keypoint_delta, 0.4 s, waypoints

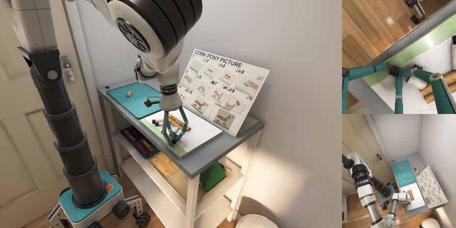R 16 504 594, 11 99 -6, 46 0 89, 19, tips 0 -35 199, 5 3 199, -6 4 200. Base. Camera 532, 0 55 84, 100 0 0

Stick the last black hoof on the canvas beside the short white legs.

R498479482488502502492502510t500499500i503500501m501499499
